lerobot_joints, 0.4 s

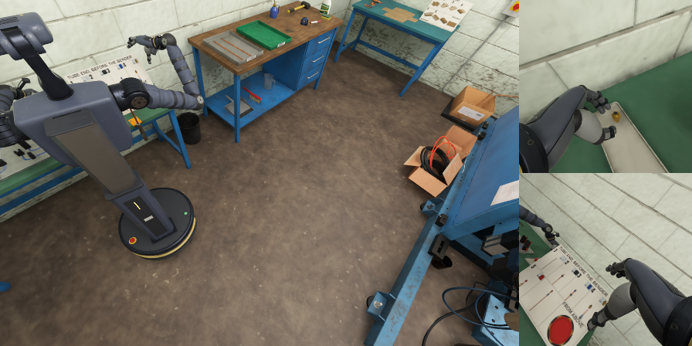R joints 11 54 31 116 98 -74 -21, 469 -352 370, 43 37 -82, 63 53 57, 96, tips 15 -12 123, 21 106 124, 4 106 125, -13 107 122, -28 104 102. L joints 61 26 -57 42 72 -41 19, 762 235 65, 5 -42 -91, -99 -12 0, 33, tips 16 -23 125, 24 -71 125, 6 -71 125, -9 -40 66, -21 -39 60. Torso joints 718. Base. Camera -873 -186 1050, 42 -37 -83, -55 -83 8
{"right_j1.pos": 10.6, "right_j2.pos": 54.2, "right_j3.pos": 31.0, "right_j4.pos": 115.9, "right_j5.pos": 97.7, "right_j6.pos": -73.9, "right_j7.pos": -21.3, "right_grip.pos": 100, "right_thumb_x.pos": 15.0, "right_thumb_y.pos": -12.1, "right_thumb_z.pos": 123.1, "right_index_x.pos": 21.1, "right_index_y.pos": 105.7, "right_index_z.pos": 124.2, "right_middle_x.pos": 3.9, "right_middle_y.pos": 106.3, "right_middle_z.pos": 125.3, "right_ring_x.pos": -12.5, "right_ring_y.pos": 106.7, "right_ring_z.pos": 121.6, "right_little_x.pos": -28.1, "right_little_y.pos": 104.4, "right_little_z.pos": 102.2, "left_j1.pos": 61.2, "left_j2.pos": 26.2, "left_j3.pos": -56.5, "left_j4.pos": 42.3, "left_j5.pos": 71.5, "left_j6.pos": -41.2, "left_j7.pos": 19.3, "left_grip.pos": 34, "left_thumb_x.pos": 15.5, "left_thumb_y.pos": -23.0, "left_thumb_z.pos": 124.5, "left_index_x.pos": 23.8, "left_index_y.pos": -71.1, "left_index_z.pos": 125.5, "left_middle_x.pos": 6.3, "left_middle_y.pos": -70.7, "left_middle_z.pos": 125.1, "left_ring_x.pos": -9.5, "left_ring_y.pos": -40.3, "left_ring_z.pos": 65.8, "left_little_x.pos": -21.4, "left_little_y.pos": -39.1, "left_little_z.pos": 59.7, "t1.pos": 718.1, "forward.pos": 0.0, "left.pos": 0.0, "turn_left.pos": 0.0}

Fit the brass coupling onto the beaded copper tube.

{"right_j1.pos": 10.6, "right_j2.pos": 54.2, "right_j3.pos": 31.0, "right_j4.pos": 115.8, "right_j5.pos": 97.7, "right_j6.pos": -73.9, "right_j7.pos": -21.4, "right_grip.pos": 100, "right_thumb_x.pos": 14.9, "right_thumb_y.pos": -12.0, "right_thumb_z.pos": 123.1, "right_index_x.pos": 21.1, "right_index_y.pos": 105.6, "right_index_z.pos": 124.3, "right_middle_x.pos": 3.9, "right_middle_y.pos": 106.3, "right_middle_z.pos": 125.3, "right_ring_x.pos": -12.6, "right_ring_y.pos": 106.7, "right_ring_z.pos": 121.6, "right_little_x.pos": -28.2, "right_little_y.pos": 104.3, "right_little_z.pos": 102.2, "left_j1.pos": 61.5, "left_j2.pos": 23.9, "left_j3.pos": -56.3, "left_j4.pos": 38.6, "left_j5.pos": 71.9, "left_j6.pos": -40.1, "left_j7.pos": 17.4, "left_grip.pos": 28, "left_thumb_x.pos": 15.0, "left_thumb_y.pos": -26.0, "left_thumb_z.pos": 124.0, "left_index_x.pos": 23.8, "left_index_y.pos": -69.1, "left_index_z.pos": 125.5, "left_middle_x.pos": 6.3, "left_middle_y.pos": -69.2, "left_middle_z.pos": 124.6, "left_ring_x.pos": -10.4, "left_ring_y.pos": -40.3, "left_ring_z.pos": 65.3, "left_little_x.pos": -21.4, "left_little_y.pos": -39.3, "left_little_z.pos": 59.5, "t1.pos": 718.1, "forward.pos": 0.0, "left.pos": 0.0, "turn_left.pos": 0.0}
